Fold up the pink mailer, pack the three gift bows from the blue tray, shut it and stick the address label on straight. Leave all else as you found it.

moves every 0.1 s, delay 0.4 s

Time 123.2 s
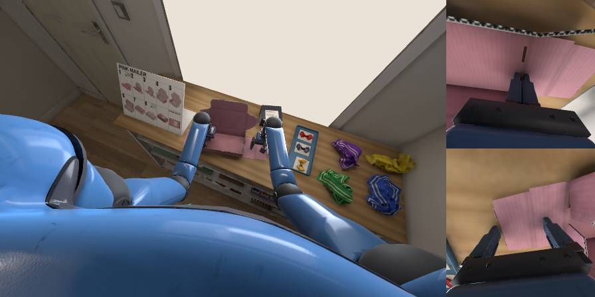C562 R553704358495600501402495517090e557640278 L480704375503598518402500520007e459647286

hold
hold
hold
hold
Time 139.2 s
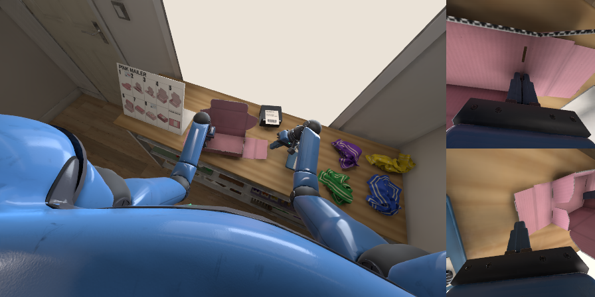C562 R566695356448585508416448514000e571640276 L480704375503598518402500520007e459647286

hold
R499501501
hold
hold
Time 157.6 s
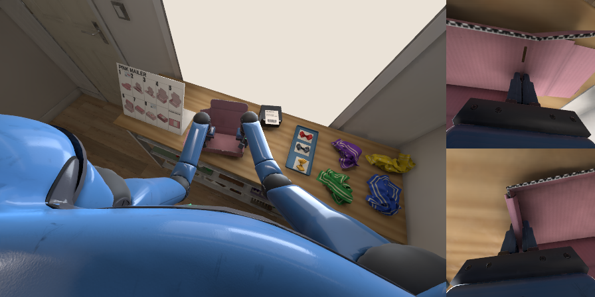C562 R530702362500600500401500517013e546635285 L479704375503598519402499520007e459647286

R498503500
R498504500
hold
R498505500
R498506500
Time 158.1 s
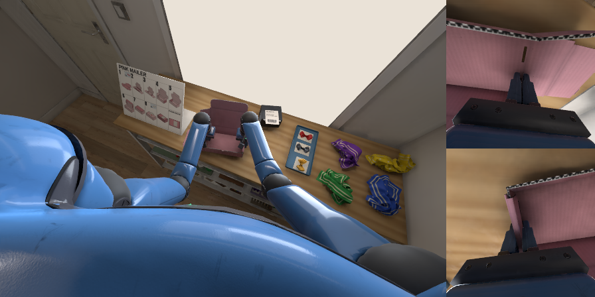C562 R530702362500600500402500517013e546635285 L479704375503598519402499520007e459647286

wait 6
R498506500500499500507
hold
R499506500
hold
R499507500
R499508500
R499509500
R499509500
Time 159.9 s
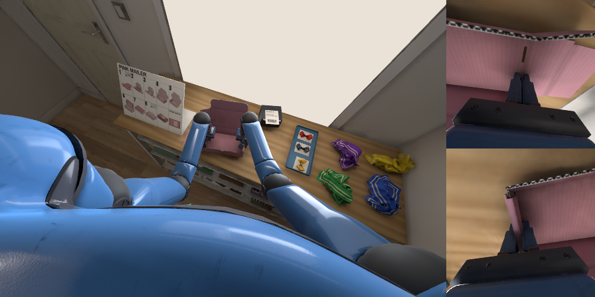C562 R530703363500600501401500517014e546635285 L480704375503598519402500520007e459647287

hold
hold
hold
R499508499499500500500
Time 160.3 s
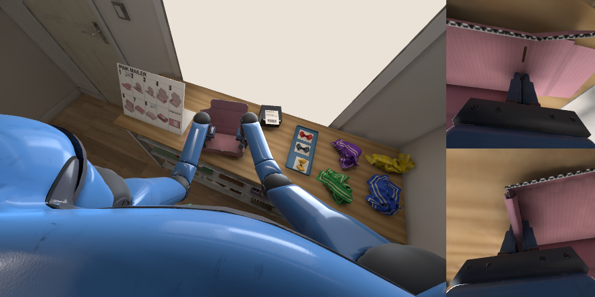C562 R530703363500600501401500517014e546635285 L480704375503598519402500520007e459647287

hold
hold
R499507499499500500490
hold
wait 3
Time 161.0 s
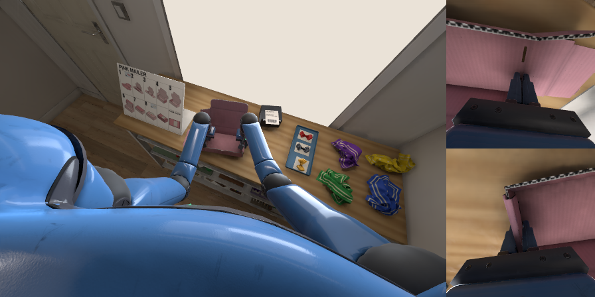C562 R530704363500600501401500517013e546635285 L480704375503598519402500520007e459647287

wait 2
R499507500
R499508500
R499509500
R499510499
R499511499
R499512499
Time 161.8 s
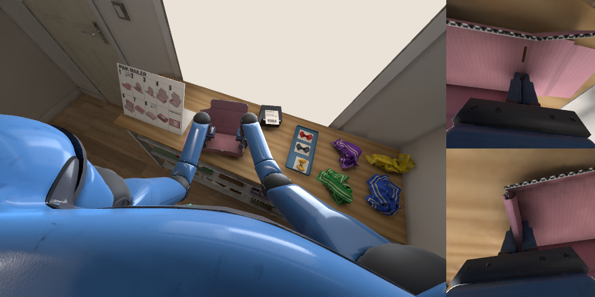C562 R530704363500600501402500517013e546634286 L480704375503598519402500520007e459647287

R499513499
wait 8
R500509499
R501504498
hold
R500503498499499500514
R500503498499499500504
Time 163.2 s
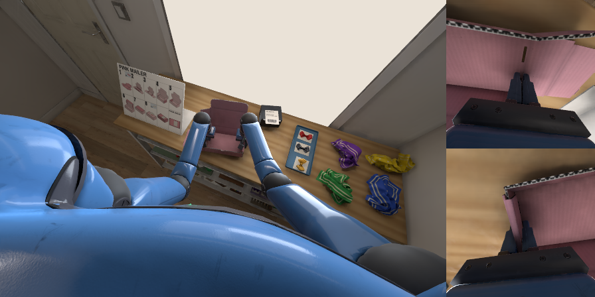C562 R530704363501600501402500517013e546634286 L480704375503598519402500520007e459647287

hold
hold
hold
hold
R501502500500500500500
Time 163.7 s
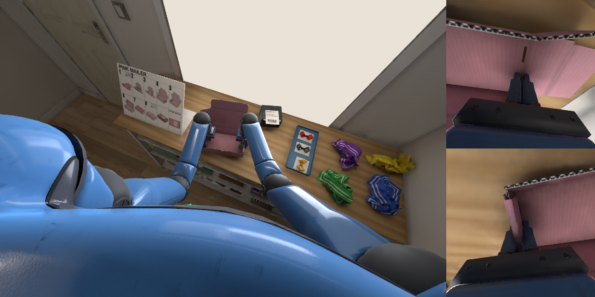C562 R530704362500600501402500517013e547635285 L480704374504598519402500520007e459647286

R501502501501500500500
R501501501502500500500
R501500502504500499500
R501500504506500499500
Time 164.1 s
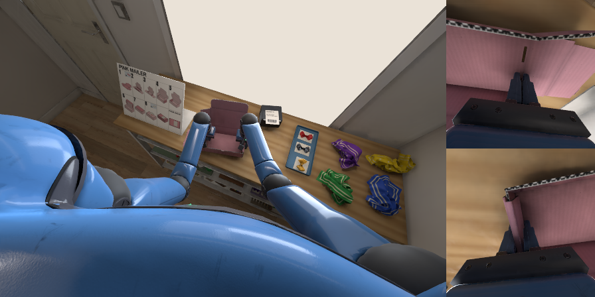C562 R530704362500600500401500517017e547635284 L480704374504598519402500520007e459647286

R501499505509500498500
R502498505511500498500
R502498506511500498500
R501498506511500498500
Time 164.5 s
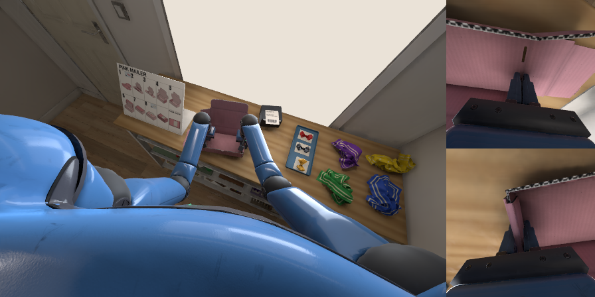C562 R530705362501600505401500517017e547637281 L480704374504598519402500520007e459647286

R501498506512500498500
R501498506512500498500
R501498506512500498500
R501498506512499498500
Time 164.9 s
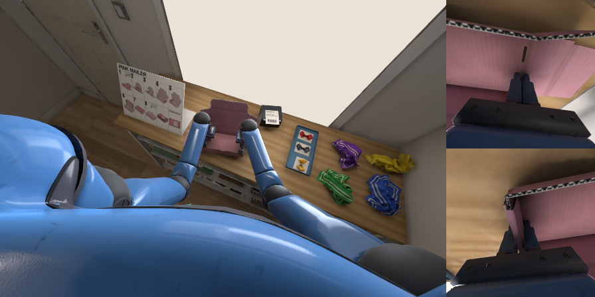C562 R531704364504598521401500517017e548641274 L480704375504598519402500520007e459647286

R501498505512499498500
R502498505512500498500
R502497506511500498500
R501497506511500498500
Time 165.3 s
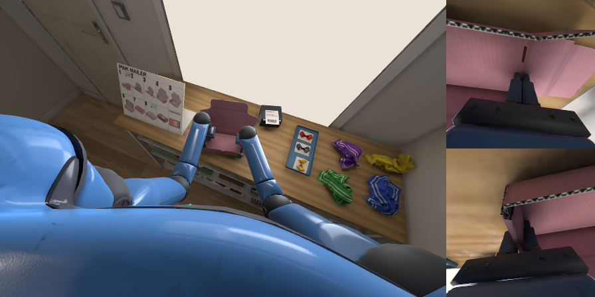C562 R531702366506593536401500517017e548644268 L480704375504598519402500520007e459647286

R501497505512500498500
R501497505511500498500
R501498504509500498500
R501498504508500499500
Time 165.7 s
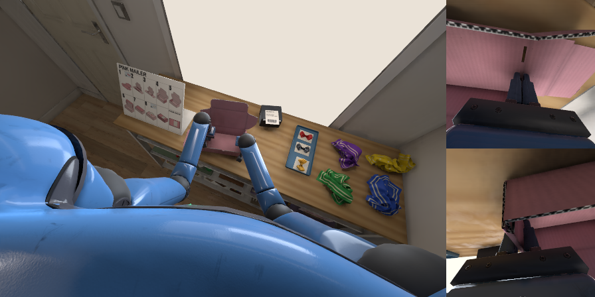C562 R531701368509584554401500516017e550647260 L480704375504598519402500520007e459647286

R501499502505500499500
R501500502503500499500
hold
hold
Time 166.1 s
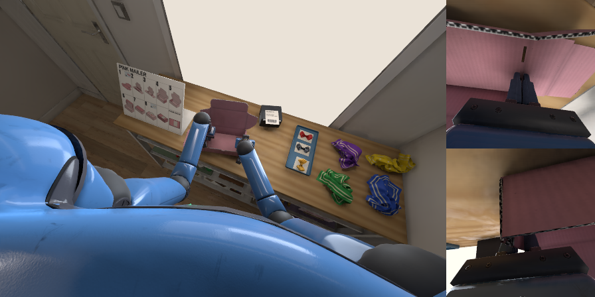C562 R531699370511575566401500516017e550648256 L480704375504598519402500520007e459647286

R500501501500500500493
hold
hold
hold
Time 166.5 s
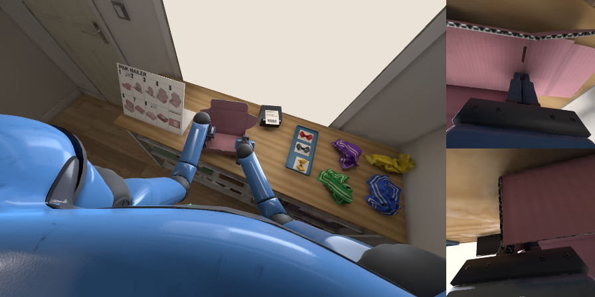C562 R531699370512571570401500516017e551649254 L480704375504598519402500520007e459647286

hold
hold
hold
hold
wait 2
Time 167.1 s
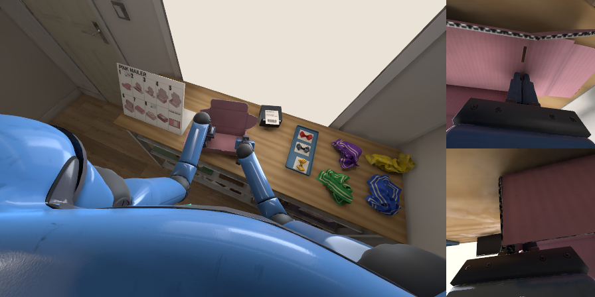C562 R531699370512571570401500516013e550649254 L480704375504598519402500520007e459647286

hold
R500502501
hold
R500503501
hold
R500504501
R500505501
hold
R500506501
R501507501
hold
R501508501
R500509501
hold
R500509501
R500510501
hold
R500510502
R500511502
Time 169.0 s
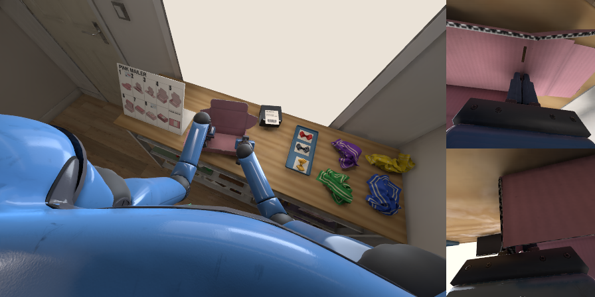C562 R531699371511570570401500516013e550649255 L480704375504598519402500520007e459647287

hold
R500512502
hold
R501512502
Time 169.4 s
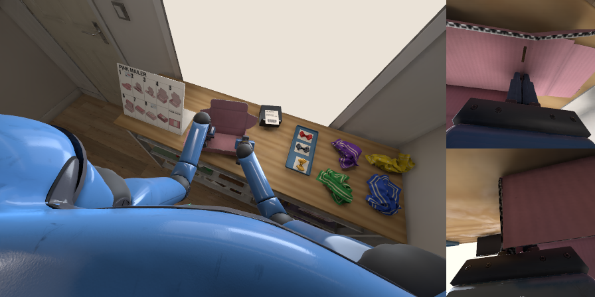C562 R531699371511571570401500516013e550648255 L480704375504598519402500520007e459647287

hold
hold
R500512502
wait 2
R501512502
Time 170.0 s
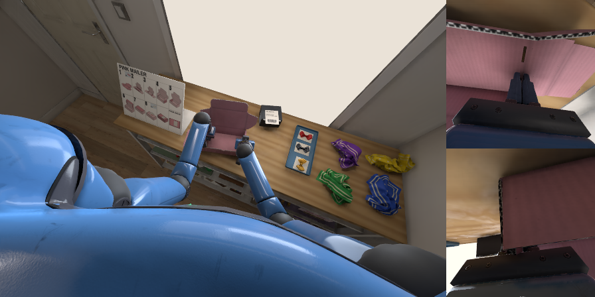C562 R531700371511571569401500516013e550648256 L480704375504598519402500520007e459647287

R502513502
hold
R503514502
R504514503
R504515503
R504515503
hold
R504516503
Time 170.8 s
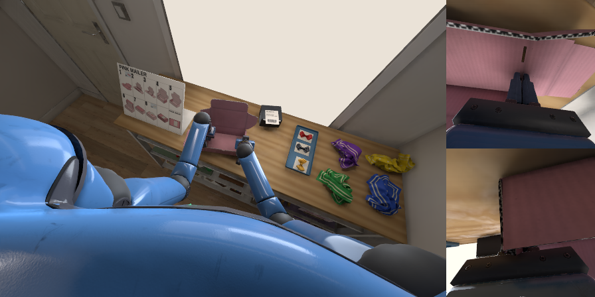C562 R532700371511571569401500516013e550648256 L480704375504598519402500520007e459647287

hold
R504516503
R504517503
hold
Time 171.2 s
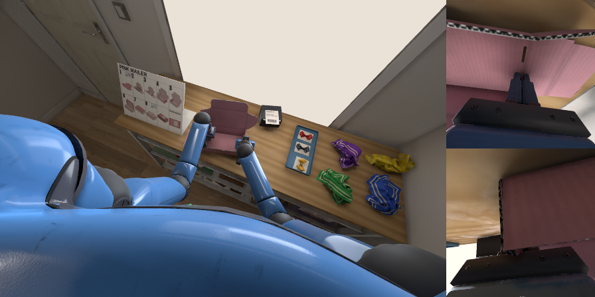C562 R532700371511571569401499516013e551648256 L480704375504598519402500520007e459647287

R504517503
hold
hold
R505517503
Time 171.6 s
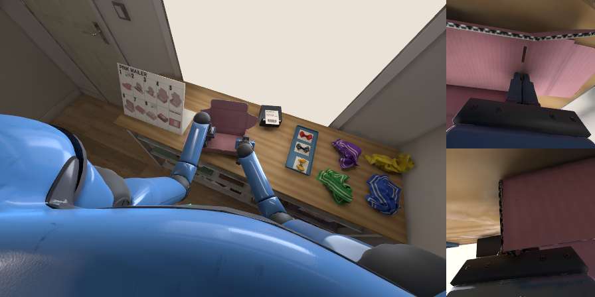C562 R532700371511571569401499516013e551648256 L480704376504598519402500520007e459647288

hold
hold
hold
hold
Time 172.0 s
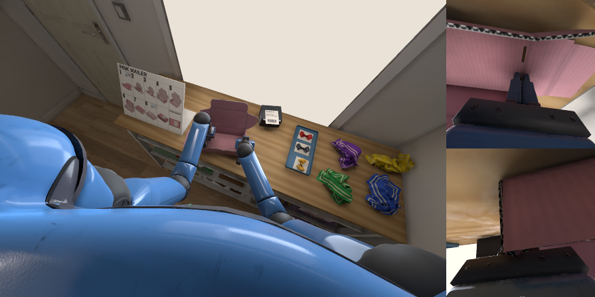C562 R532700371511572569401499516013e551648256 L480704376504598519402500520007e459647288

R501502503500500500500
hold
R501502504501500500500
hold
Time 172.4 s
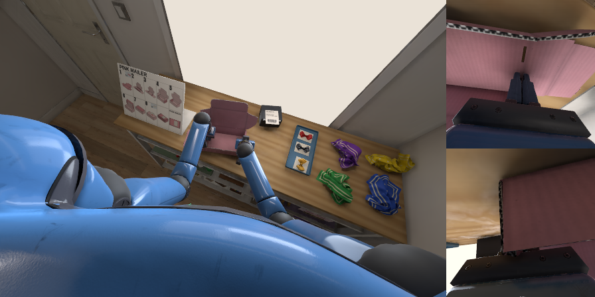C562 R532700371511572569401499516013e551648256 L480704376504598519402500520007e459647288

hold
R500501501500500500500
hold
hold
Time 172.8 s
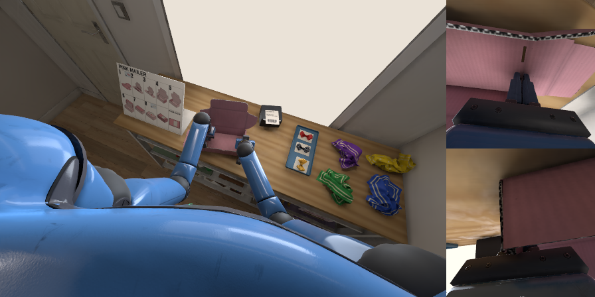C562 R531700370510573568401499516013e550648255 L480704374504598519402500520007e459647286

hold
R500501501501500500515
hold
hold
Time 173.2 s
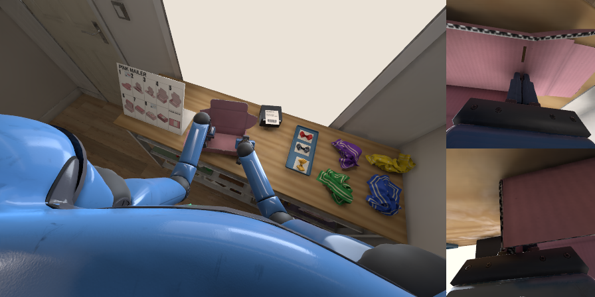C562 R531700370510573567401499516013e550648255 L480704375504598519402500520007e459647286

hold
R500501501501500500505
R500502501500500500489
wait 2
R501503502
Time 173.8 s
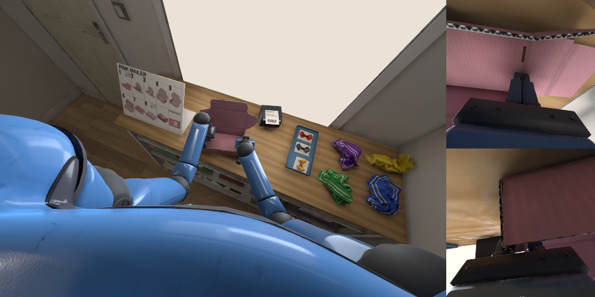C562 R531700370510573568401499516029e550648255 L480704375504598519402500520007e459647286

R503509502502501499500
R505517502503501498500
R505519502502501499500
R505518501
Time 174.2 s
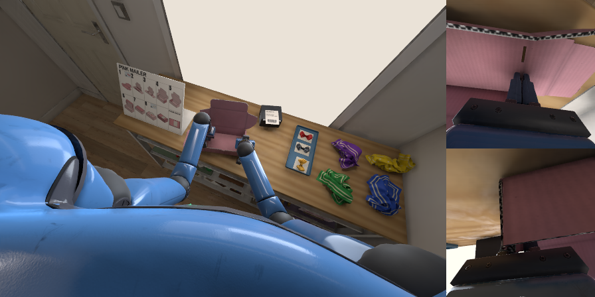C562 R531700370510573567401499515015e550648256 L480704375504598519402500520007e459647286

R505518501
hold
R505518502
hold
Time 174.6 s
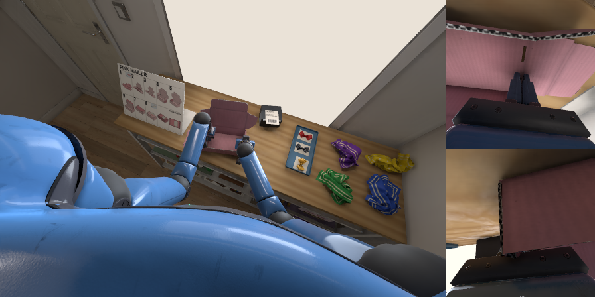C562 R532701371510572568401499516015e551648257 L480704376504598519402500520007e459647288

R506518502
hold
hold
hold
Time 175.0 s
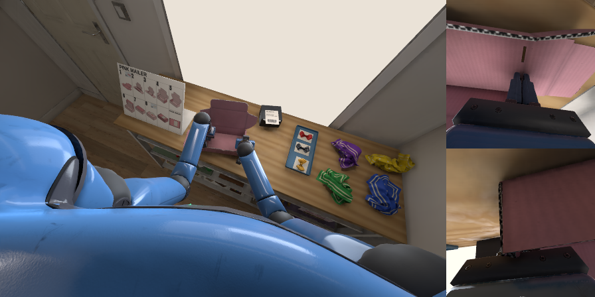C562 R532701371510573567401499516015e550648257 L480704376504598519402500520007e459647288

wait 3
L500506500499500500513
L500504501
hold
hold
L502504501
L502503501
L503502500499499500500
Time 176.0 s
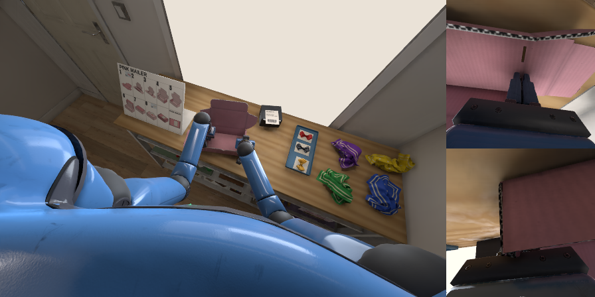C562 R532701371510574567401499516015e551648257 L480704375504598519402500520019e459647287

L503501500499498500500
L502500501500497500500
L502500501
L502500501500498500500
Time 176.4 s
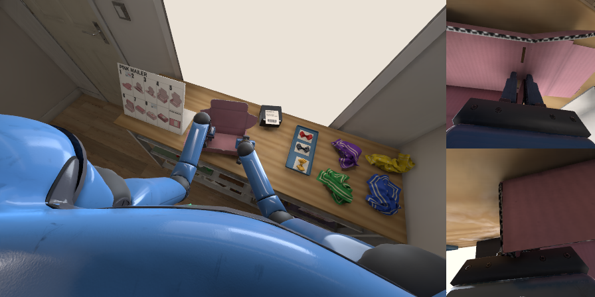C562 R532701371510574567401499516015e551648257 L480704375504598519402500520020e459647287

hold
L501501503
hold
hold
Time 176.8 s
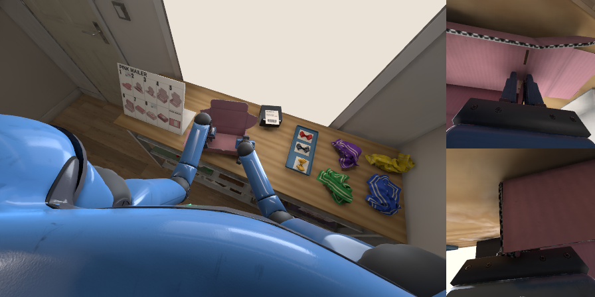C562 R532701371510574567401499516015e551648257 L481703374503598519401500516020e459647286

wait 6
L501503504
L502504505
hold
hold
hold
R505515502
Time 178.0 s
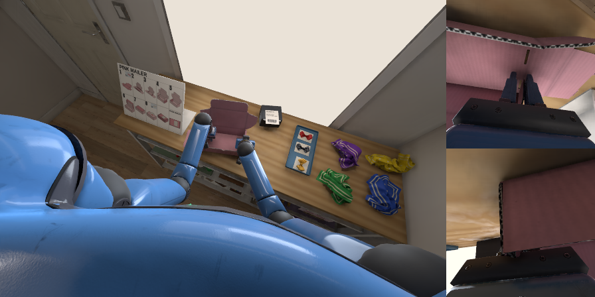C562 R532701371510574567401499516015e551648257 L481703374503598519401500515020e460647286

R505512502
R505509502
R505506502504501497500
R505506502504501496500
R505506502504500496500
R505507501503500497500
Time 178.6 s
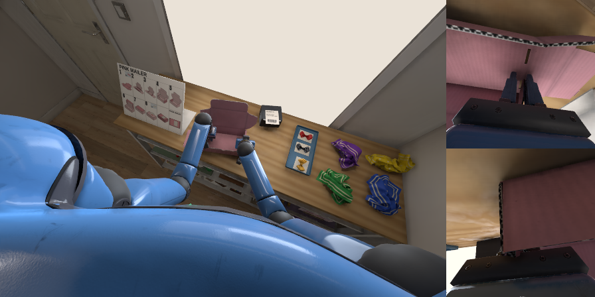C562 R532701370510574567401499516015e551648256 L481703374503598519401500515020e460647286

R505507501503501497500
R505507501502501496500
R504508501502500496500
R504508501
